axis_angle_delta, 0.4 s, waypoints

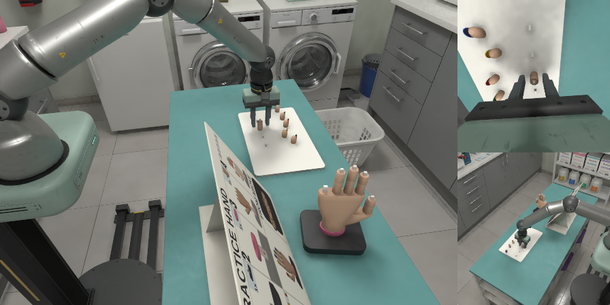R 628 263 38, 0 1 -100, -100 -2 0, 36. Base. Camera 451 -583 623, 6 77 -64, 99 -12 -5

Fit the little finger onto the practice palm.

position: 0.0 0.0 0.0; gripper: 0.7
